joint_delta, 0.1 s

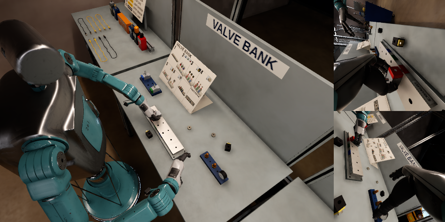R joints 5 39 1 111 76 -52 -56, 478 -260 173, 50 18 -84, 45 78 44, 96, tips 15 -12 123, 21 106 124, 4 106 125. L joints 19 41 -47 114 25 -46 -32, 438 146 53, 56 16 -81, -25 97 3, 28, tips 14 -25 124, 24 -68 125, 6 -68 124. Torso joints 410. Base. Camera 328 -525 977, 16 59 -79, 97 -26 0

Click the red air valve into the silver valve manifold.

R499501501503499500502500t500500500i500500500 L506506497503513494497499t500501500i500499500m500499500 B500500500
